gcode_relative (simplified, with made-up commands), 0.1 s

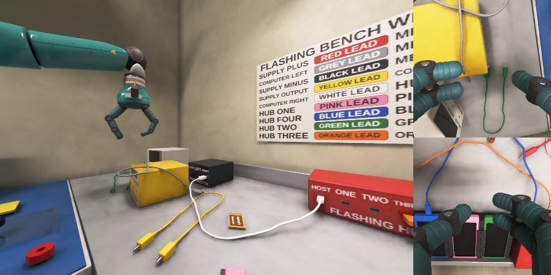R 396 -348 204, 1 2 -100, 25 97 2, 22, tips 0 -20 146, 12 19 147, -12 19 146. L 492 398 191, 0 0 -100, -74 67 0, 47, tips 0 39 139, 12 -26 131, -12 -26 131. Base. Head 22 0. Camera 182 34 187, 93 37 0, 37 -93 0

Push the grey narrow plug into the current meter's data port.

T1 G91 G1 X-10.8 Y-15.8 Z4.4 A-0.1 B0.3 C-0.4 S21.7
T2 G91 G1 X7.2 Y-2.3 Z-7.8 A0.0 B0.0 C0.0 S33.2
T2 M100 (thumb) 0.0 -1.5 0.2
T2 M100 (index) 0.0 2.0 0.8
T2 M100 (middle) 0.0 1.2 0.8
